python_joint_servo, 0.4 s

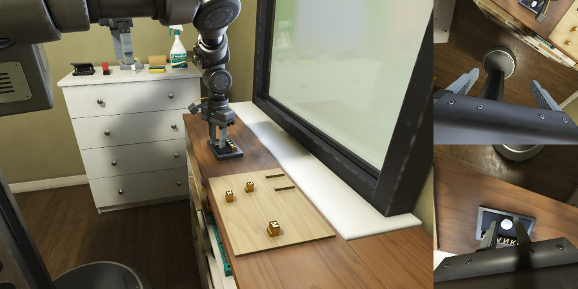R joints 95 6 -128 82 -54 11 -27, 556 -106 38, -1 0 -100, -25 97 0, 33. L joints 137 -5 -100 120 -51 32 -137, 315 -35 323, 0 0 -100, 0 -100 0, 110. Torso joints 801. Camera 172 -784 424, 44 78 -45, 87 -50 -2
right.servo_j([1.665, 0.098, -2.233, 1.423, -0.936, 0.189, -0.468])
right.gripper.move(0.033)
left.servo_j([2.385, -0.090, -1.754, 2.103, -0.897, 0.557, -2.399])
left.gripper.move(0.110)
torso.move(0.801)

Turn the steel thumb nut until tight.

right.servo_j([1.667, 0.091, -2.245, 1.425, -0.928, 0.187, -1.370])
left.servo_j([2.382, -0.091, -1.756, 2.104, -0.896, 0.553, -2.398])
torso.move(0.803)
